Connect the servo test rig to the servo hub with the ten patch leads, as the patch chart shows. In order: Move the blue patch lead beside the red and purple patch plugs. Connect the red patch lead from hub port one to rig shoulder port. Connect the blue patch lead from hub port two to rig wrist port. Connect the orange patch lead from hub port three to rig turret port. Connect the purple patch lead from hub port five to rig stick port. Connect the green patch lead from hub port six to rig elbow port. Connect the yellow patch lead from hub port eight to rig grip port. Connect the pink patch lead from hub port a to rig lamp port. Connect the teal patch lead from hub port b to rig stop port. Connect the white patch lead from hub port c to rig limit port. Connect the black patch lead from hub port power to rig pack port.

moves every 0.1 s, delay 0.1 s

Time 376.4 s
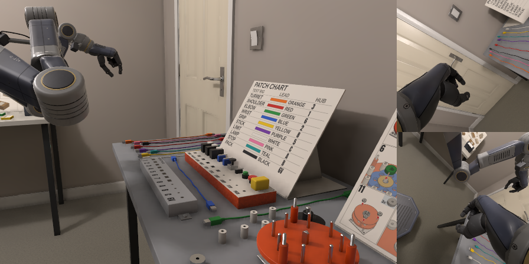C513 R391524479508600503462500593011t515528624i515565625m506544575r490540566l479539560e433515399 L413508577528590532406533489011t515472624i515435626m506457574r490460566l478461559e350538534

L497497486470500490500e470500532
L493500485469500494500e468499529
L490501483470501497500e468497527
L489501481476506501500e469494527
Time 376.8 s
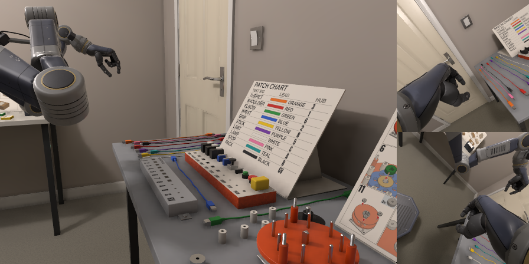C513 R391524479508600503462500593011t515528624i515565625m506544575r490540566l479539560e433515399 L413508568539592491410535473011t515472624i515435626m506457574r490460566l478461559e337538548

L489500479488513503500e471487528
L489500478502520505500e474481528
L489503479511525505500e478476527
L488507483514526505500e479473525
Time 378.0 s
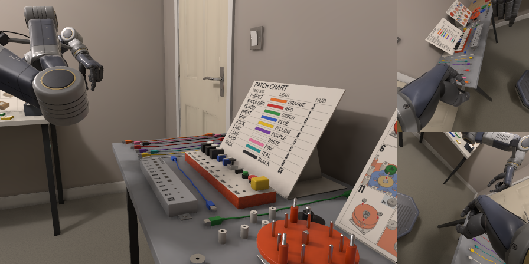C513 R391524479508600503462500593011t515528624i515565625m506544575r490540566l479539560e433515399 L391523553498599489416505554011t515472624i515435626m506457574r490460566l478461559e305511574

L480512505499509505500e484481504
L481510505499507504500e487482503
L482508505498505503500e488484502
L484507505498504502500e489486501
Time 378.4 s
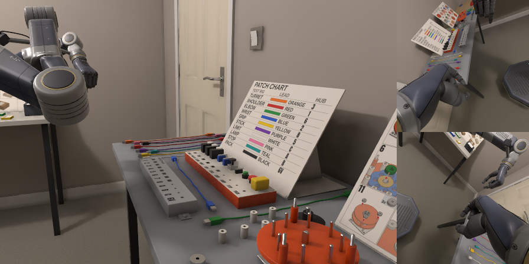C513 R391524479508600503462500593011t515528624i515565625m506544575r490540566l479539560e433515399 L383529555490599488423500564011t515472624i515435626m506457574r490460566l478461559e297502576

L486506504498503502500e490489500
L488505504498503502500e493490500
L490504503e495493500
L493503502499501501500e496494500
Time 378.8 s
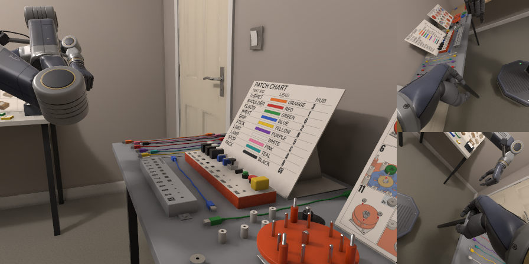C513 R391524479508600503462500593011t515528624i515565625m506544575r490540566l479539560e433515399 L377531557487598485426500567011t515472624i515435626m506457574r490460566l478461559e292497577

L495501501e498496500
L497500500e499498500
hold
hold
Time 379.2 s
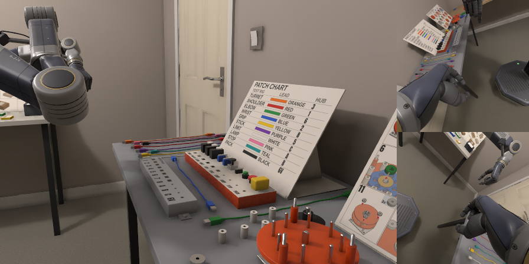C513 R391524479508600503462500593011t515528624i515565625m506544575r490540566l479539560e433515399 L375532558486598485426500568011t515472624i515435626m506457574r490460566l478461559e290495576

hold
hold
hold
L500499498
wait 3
Re501495496
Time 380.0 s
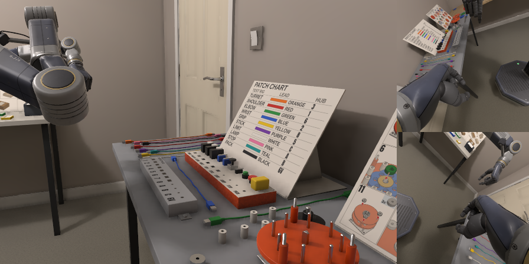C513 R391524479508600503462500593011t515528624i515565625m506544575r490540566l479539560e433515399 L375532558486598485426500568011t515472624i515435626m506457574r490460566l478461559e290495576

Re503482487
Re503470481
Re501464480
Re499464480
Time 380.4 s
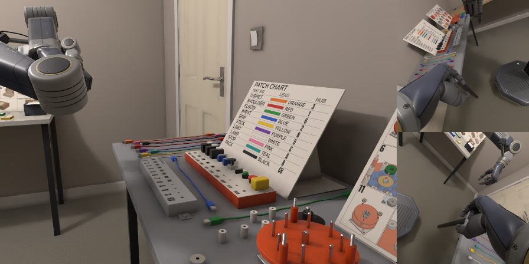C513 R391524479508600503462500593011t515528624i515565625m506544575r490540566l479539560e434507394 L375532558486598485426500568011t515472624i515435626m506457574r490460566l478461559e290495576

Re497464482
Re496464484
Re493462487
Re492464488
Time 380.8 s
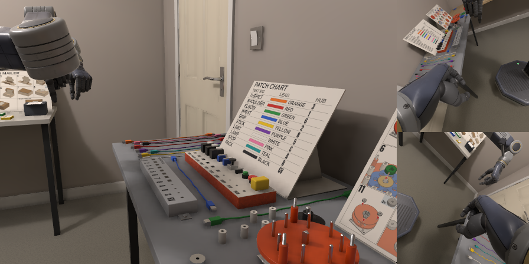C513 R391524479508600503462501593011t515528624i515565625m506544575r490540566l479539560e433491386 L375532558486598485426500568011t515472624i515435626m506457574r490460566l478461559e290495576

Re493474493
hold
hold
hold
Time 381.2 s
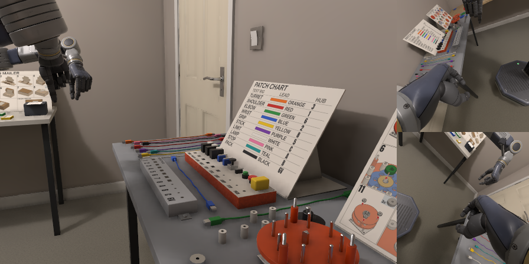C513 R391524479508600503462501593011t515528624i515565625m506544575r490540566l479539560e430479383 L375532558486598485426500568011t515472624i515435626m506457574r490460566l478461559e290495576

hold
Re504514503
Re506524507
Re506524507
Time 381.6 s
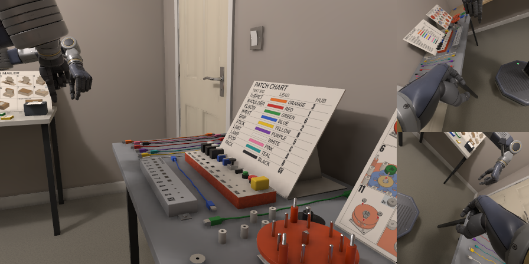C513 R391524479508600503462500593011t515528624i515565625m506544575r490540566l479539560e431482383 L375532558486598485426500568011t515472624i515435626m506457574r490460566l478461559e290495576

hold
hold
hold
hold
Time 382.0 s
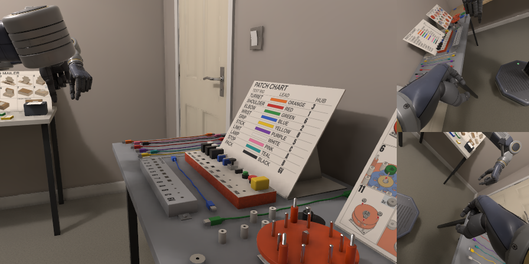C513 R391524479508600503462500593011t515528624i515565625m506544575r490540566l479539560e432488385 L375532558486598485426500568011t515472624i515435626m506457574r490460566l478461559e290495576

hold
B501500498
B507500490
B516499478
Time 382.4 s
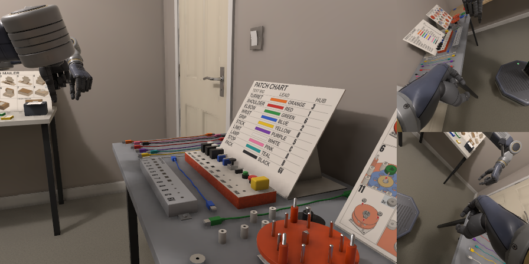C513 R391524478508600503463500593011t515528624i515565625m506544575r490540566l479539560e432488385 L376532557486598485427500568011t515472624i515435626m506457574r490460566l478461559e291495577

B526498466
B534496454
B541495444
B547495436
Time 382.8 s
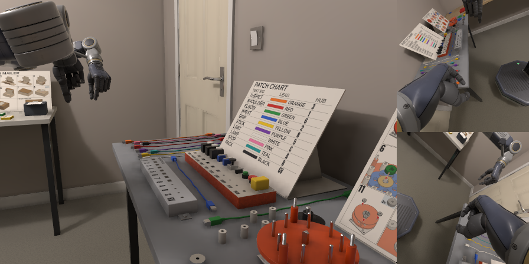C513 R405524476509600502474500597011t515528624i515565625m506544575r490540566l479539560e434488379 L399532556485598486435500576011t515472624i515435626m506457574r490460566l478461559e313495584

B551494431
B553493427
B554493426
B553494426
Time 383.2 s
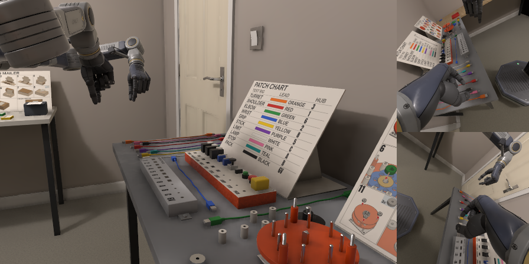C513 R430524467509600500495500600011t515528624i515565625m506544575r490540566l479539560e437488367 L441532547482598490453500588011t515472624i515435626m506457574r490460566l478461559e361495592

B551494430
B547494435
L498499499500500500500 B541495443
B534497452
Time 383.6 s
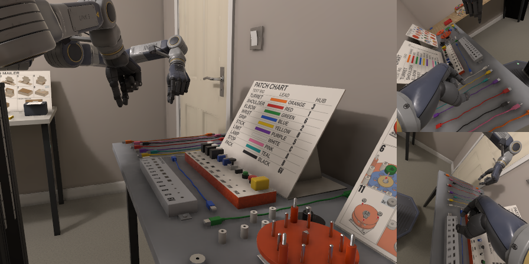C513 R451524453508600498516500599011t515528624i515565625m506544575r490540566l479539560e436488354 L479532529480598494473500596011t515472624i515435626m506457574r490460566l478461559e411495590

B527498463
B518499475
B508499489
hold
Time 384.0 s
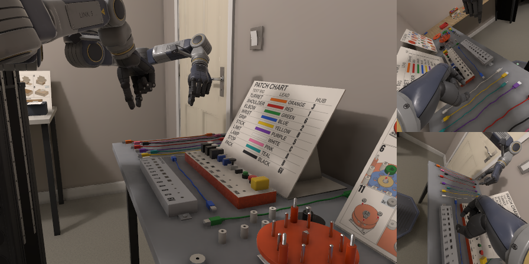C513 R460524445508600498526500596011t515528624i515565625m506544575r490540566l479539560e435488346 L495532517479598496483500599011t515472624i515435626m506457574r490460566l478461559e438495585

hold
hold
hold
R503501502501502501500
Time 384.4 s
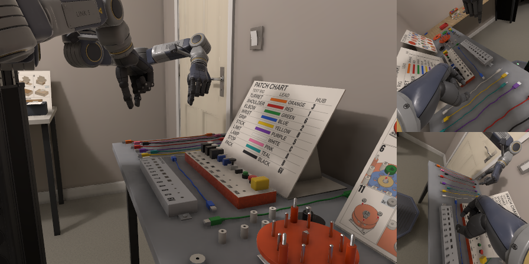C513 R459524445508600497526500597011t515528624i515565625m506544575r490540566l479539560e435488346 L494532518480598496483500598011t515472624i515435626m506457574r490460566l478461559e438495584

R503501506501504502500 L499499500
R505502512502506504500
R509503517504509505500 L498499501
R513504521505512507500 L499500501
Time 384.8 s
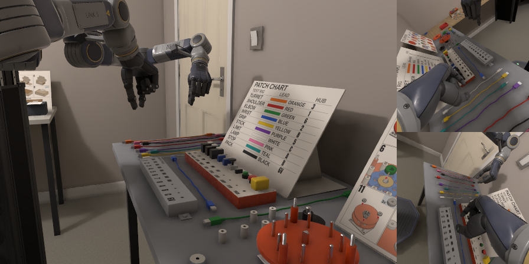C513 R461525449503600500533499594011t515528624i515565625m506544575r490540566l479539560e438487348 L494532518480598496483500598011t515472624i515435626m506457574r490460566l478461559e438495584

R514506523506514508500 L499500501
R515506524506514508500e521496515 L499499501
R515505524506514508500 L498499501
R514505523506515508500 L498499501
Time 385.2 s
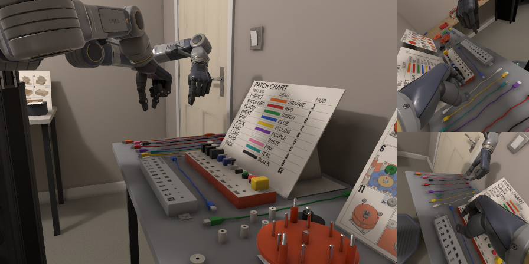C513 R468528460491599509552497585011t515528624i515565625m506544575r490540566l479539560e448485354 L494532518480598496483500598011t515472624i515435626m506457574r490460566l478461559e438495584

R514506523506515508500 L498499501
R514506523506514508500
R513506523506514507500 L499499501500499500500
R511509520506515505500
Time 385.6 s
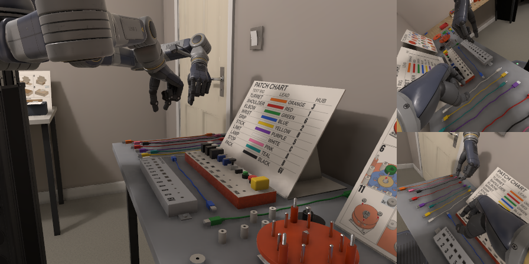C513 R474530471482596520570498571011t515528624i515565625m506544575r490540566l479539560e456487362 L494532519480598496482500598011t515472624i515435626m506457574r490460566l478461559e438495585

R509512517507515503500e510508511 L498499501
R506515512507515501500
R504518509507516500500 L498500500
R502520508508516498500 L498500501
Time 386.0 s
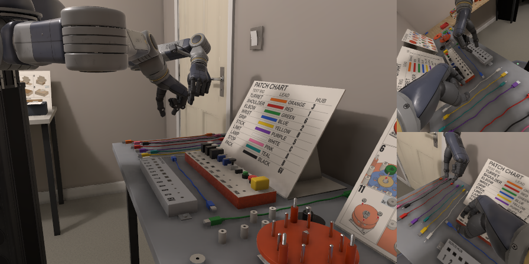C513 R478537478484593533585496553011t515528624i515565625m506544575r490540566l479539560e461491367 L494532519480598496482500598011t515472624i515435626m506457574r490460566l478461559e437495585

R502521506507516497500
R502522506507515498500e499536509
R502523506506513498500 L499499501
R500526504504510498500
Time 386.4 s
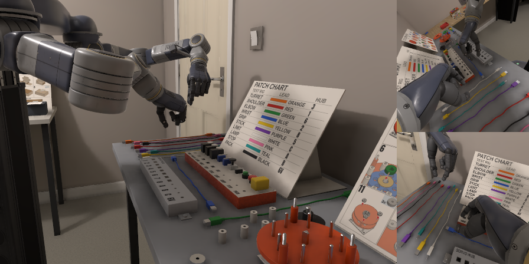C513 R480546482495589546594489532011t515528624i515565625m506544575r490540566l479539560e461506371 L494532520480598496482500598011t515472624i515435626m506457574r490460566l478461559e437495585

R499529502503507499500
R500529501502504499500e489525502 L498499500
R500526500e491516500
R499519499e494510499
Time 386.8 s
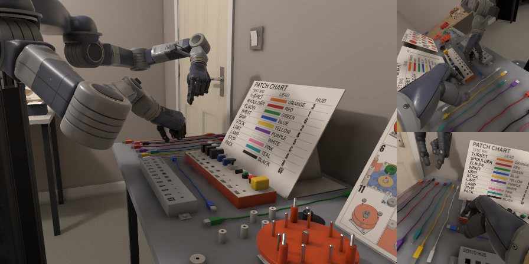C513 R480559484501587550596487523011t515528624i515565625m506544575r490540566l479539560e457520373 L494532520480598496482500598011t515472624i515435626m506457574r490460566l478461559e436495585

R499512499 L499500500
R499505499
hold
R499500499
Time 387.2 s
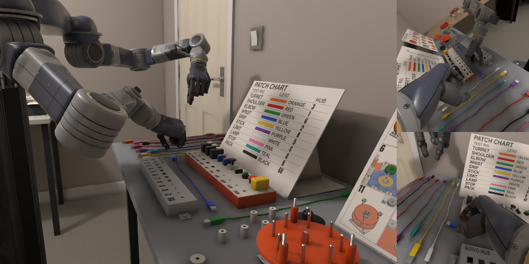C513 R480563483501587550596486522011t515528624i515565625m506544575r490540566l479539560e455524373 L494532521480598496482500598011t515472624i515435626m506457574r490460566l478461559e436495585

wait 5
R499499498
hold
hold
hold
R500504501
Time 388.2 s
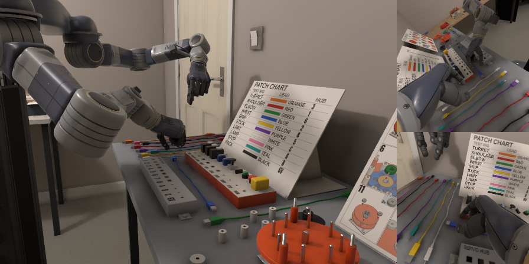C513 R480563483501587550596486523011t515528624i515565625m506544575r490540566l479539560e455524373 L494532521480598496482500598011t515472624i515435626m506457574r490460566l478461559e436495585

R500508502
R500512503
R500515504
R500516505
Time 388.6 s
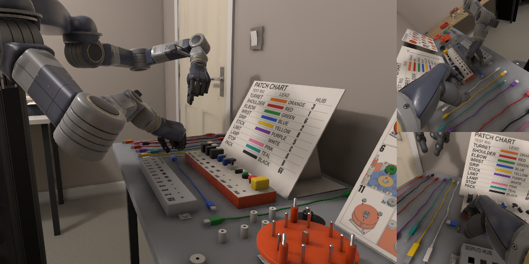C513 R481567484501587550596486522011t515528624i515565625m506544575r490540566l479539560e454526374 L494532521480598496482500598011t515472624i515435626m506457574r490460566l478461559e436495585

R500515506t500504500i500497500
R500511505t500505500i500496500e501504506
R499507503i500496500
R499503501t500504500i500496500
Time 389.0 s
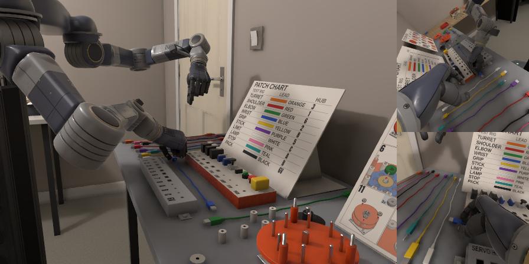C513 R481573487500587550596487523007t515531624i515563625m506544574r490540566l479539560e454530376 L494532521480598496482500598011t515472624i515435626m506457574r490460566l478461559e436495585

Rt500504500i501496500
Rt500499500i500499500
Rt500504498i501495498m500500499l500500499
Rt501510497i502490496m500500497r500500497l500500497
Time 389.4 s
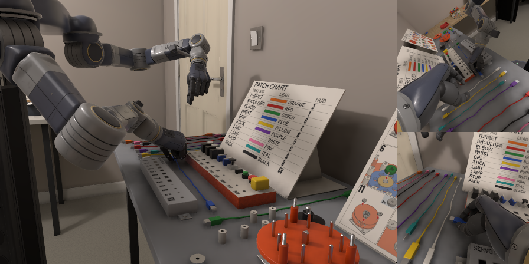C513 R481574487501587550596486522004t515533624i516560626m506544574r490540566l479539560e453530377 L494532521480598496482500598011t515472624i515435626m506457574r490460566l478461559e436495585

Rt501512496i502489496l501500497
Rt500507498i500495498m500500497r500500497
Rt500505499i500496499m500500497r500500497l501501497
Ri500495499m500500497 Lt500502500i500498500
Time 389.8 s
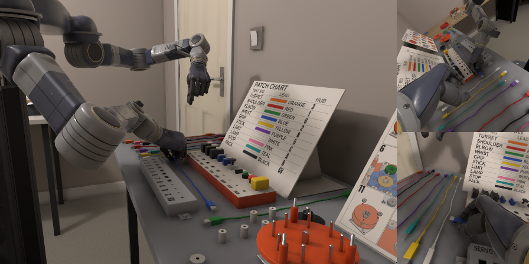C513 R481574487501587550596486522002t515534624i516559625m506544571r490540563l479539557e453530377 L494532521480598496482500598011t515472624i515435626m506457574r490460566l478461559e436495585

R500498500t501506498i501493498m500500497r500500497l500500498
R500495500t501508498i501492498m500500497r500500497l500500498
R499488500500499501500m500500497
R500480500501497502500m500500497r499501498l500501498
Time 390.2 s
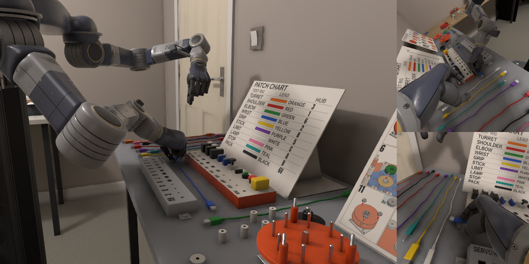C513 R481573487500587550597487523002t515534624i516559625m506544567r491540559l479540553e454530377 L494532521480598496482500598013t515473624i515433626m506457574r490460566l478461559e436495585

R501470500502494503500m500500497e513472493
R501461500503492505500e517459491
R501455501504490507500m500501498r500501499l500501499e517448490
R502452502504489507500t501509497i502492497e515440491
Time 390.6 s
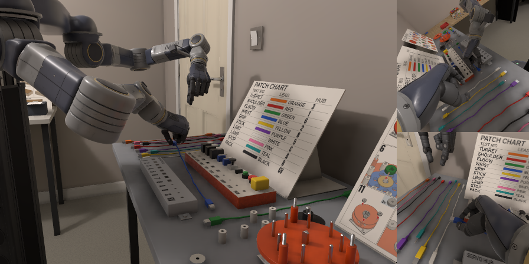C513 R481559488490585552595492532002t515534624i516559625m506544564r490541558l479541552e459518374 L494532521480598496482500598013t515473624i515433626m506457574r490460566l478461559e436495585

R501450501504488507500t501510497i502490497r500501499e509437491
R500449500504487507500t501512496i502488496r500501499
R501449499503488506500t501514496i502486495
R500449498503487504500t501516495i502484494r500501499
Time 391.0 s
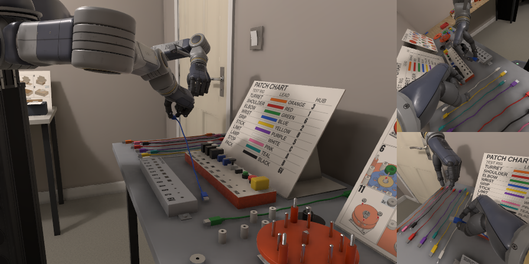C513 R482536488472580553588499548002t515535624i516558625m506545563r490542556l478541551e463491370 L494532521479598496482500598013t515473624i515433626m506457574r490460566l478461559e436495585

R498449496503486503500t502517494i503483493
R497450494502486503500t501512495i502488495
R496450494502486503500
R496452494502485502500t499496502i498504502m500498511r500497510l501498509
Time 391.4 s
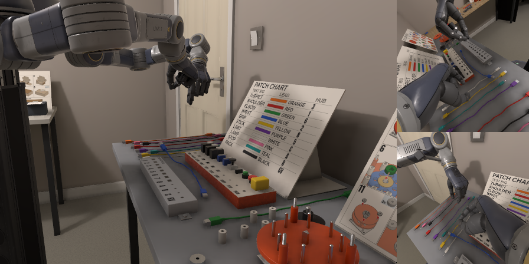C513 R481514486459577548576501565000t516542622i518552623m506545563r490543556l478541551e462484369 L494532521480598496482500598013t515473624i515433626m506457574r490460566l478461559e436495585

R497470496501490501500t500498502i499502502
Rt500500502i500500502
Rt500503501i500497501
R499500499
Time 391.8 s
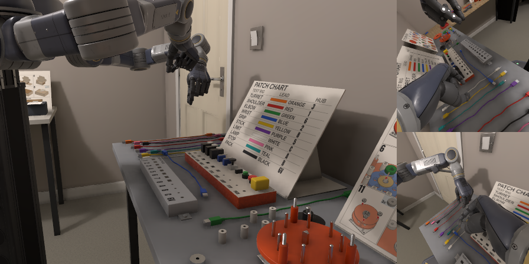C513 R480503485452576544568501573000t515540624i516554626m506543574r490540566l479539560e463485370 L494532521480598496482500598013t515473624i515433626m506457574r490460566l478461559e436495585

R498503500500501500500t500500499i500499500
R498508502500502500500t500494500i499506500
R497519505500504500500t500490500i498514501
R495529507499507499500t500489500i499512499
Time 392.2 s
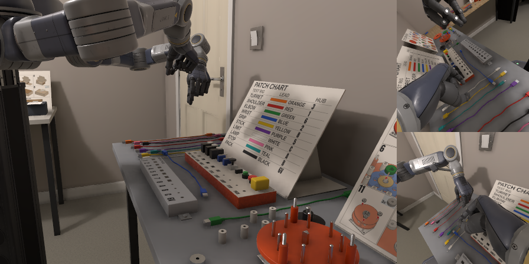C513 R480506486453576545570501571000t515537625i516554626m506543574r490540566l479539560e463486370 L494532521480598496482500598013t515473624i515433626m506457574r490460566l478461559e436495585

R494538509499509499500i499510499e500498501
R494544511499510499500i500504498e502495503
R494547512499511499500e506497510
R493547512499511500500e508500512
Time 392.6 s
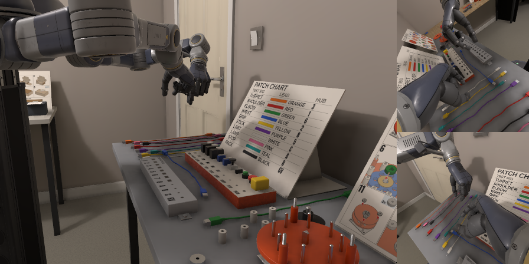C513 R478524491461577550579501561011t515528624i515565626m507543574r490540566l479539560e463485371 L494532521480598496482500598013t515473624i515433626m506457574r490460566l478461559e436495585

R493546511499510500500e510512516
R494545511499509499500
R495543509500507499500
R497542505500506499500e499545508
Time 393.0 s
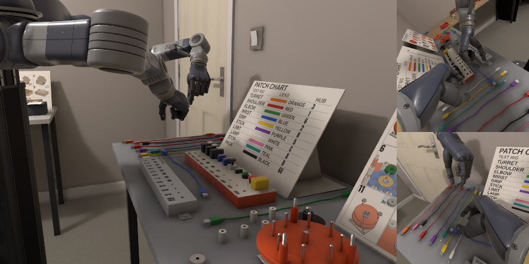C513 R476545496468578554587502550011t515528624i515565626m507543574r490540566l479539560e467492377 L494532521480598496482500598013t515473624i515433626m506457574r490460566l478461559e436495585

R498537502
R498531500
R499523499499501500500
R500514499
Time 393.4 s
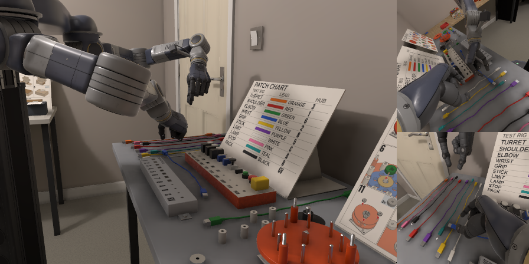C513 R476560497470578555589502546011t515528624i515565626m507543574r490540566l479539560e466508379 L494532521480598496482500598013t515473624i515433626m506457574r490460566l478461559e436495585

R500507499
hold
hold
R498503501
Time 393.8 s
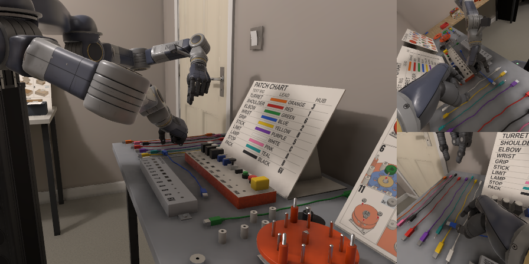C513 R476563497470579554589502546011t515528624i515565626m507543574r490540566l479539560e465512379 L494532521480598496482500598013t515473624i515433626m506457574r490460566l478461559e436495585

R497508503
R496514504e498511505
R495518505e497514506
R494518506e496517507
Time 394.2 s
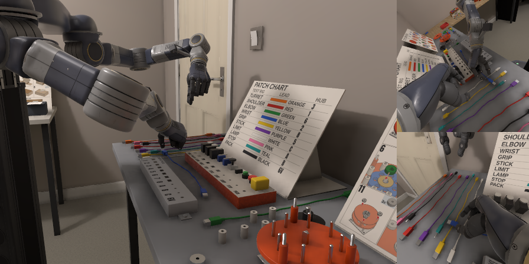C513 R475568499470579554589502546011t515528624i515565626m507543574r490540566l479539560e464515381 L494532521480598496482500598013t515473624i515433626m506457574r490460566l478461559e436495585

R494515506t500505500i500495500e496516507
R496511505t500506500i500494500e497512506
R496507504i500494500e499507505
R498503502t500505500i501494500
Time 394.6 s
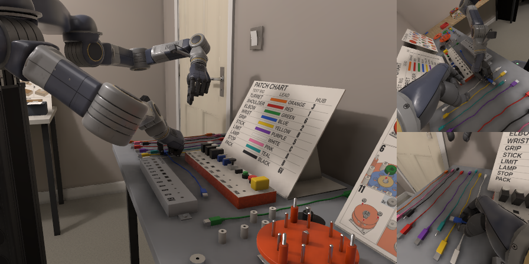C513 R473574502470579554589502546004t515532625i515560626m507543574r490540566l479539560e463522384 L494532521480598496482500598013t515473624i515433626m506457574r490460566l478461559e436495585

Rt500501499i500497499
Rt500507498i501491497m500500499r500500499l500500499
Rt501514496i502486495m500500497r500500497l500500497
Rt502517495i503483494
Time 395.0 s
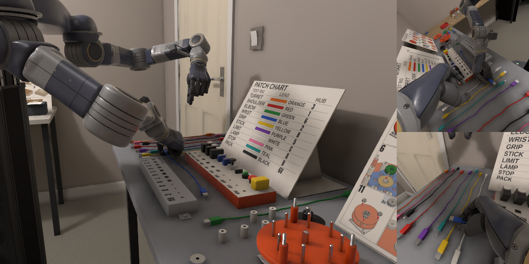C513 R473575502470579554589502546003t515533624i516558626m507543573r490540565l479539559e463522384 L494532521480598496482500598013t515473624i515433626m506457574r490460566l478461559e436495585

Rm500500497r500500497l501500497
Ri503484494m500500497r500500497
Rm500500497l501500498
Rt502519494i503483493m500500497r500500497l500500498
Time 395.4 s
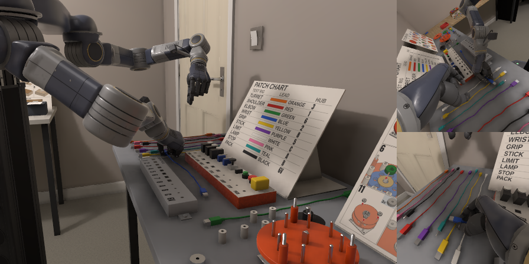C513 R473575502470579554589502546002t515533625i516557626m507544569r490540561l479539556e463522384 L494532521480598496482500598013t515473624i515433626m506457574r490460566l478461559e436495585

R499498499t502520493i503481492m500500497l500500498
R499495499t502520493m500500497r500501497l500500498
R499488499501499500500i502480492m500500497l500501498
R500480498500498499500t503520493l500501498
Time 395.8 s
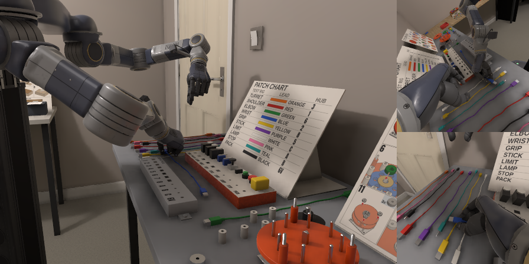C513 R473573502470578554589502546001t514534624i518557626m507544566r490540558l479540553e463522384 L494532521480598496482500598013t515473624i515433626m506457574r490460566l478461559e436495585

R500470495500497499500t504520493m500501498r499501499
R500462494500495500500e513457494
R502455493500494500500e514443494
R502451492501493499500r500501499l500501499e509438494
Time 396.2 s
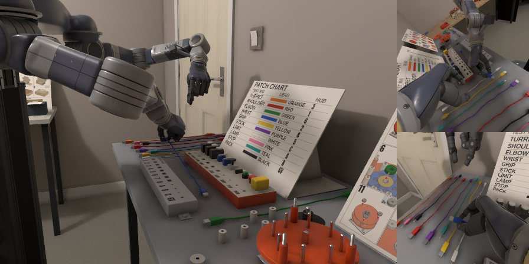C513 R473559500468579553586501551002t514534625i516557626m507545563r490541557l479541552e467510382 L494532521480598496482500598013t515473624i515433626m506457574r490460566l478461559e436495585

R501450491501493499500e503434494 Le501500500
R502450491500492500500e497439495
R502451491500491500500e492469488
R502451490501490501500e491497485
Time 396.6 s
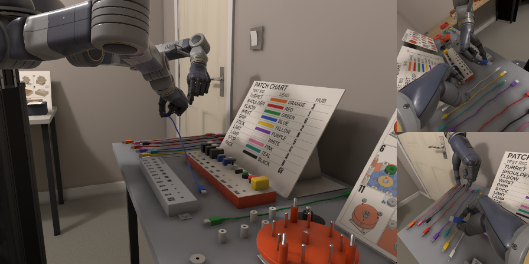C513 R475537496463579549580500560002t515534625i516557626m507545563r490542556l478542551e468483379 L494532521480598496482500598013t515473624i515433626m506457574r490460566l478461559e436494585

R502452489502489502500e493510487
R502451489502488502500e496510492
R501451489502487502500e499507498
R501450490501487502500
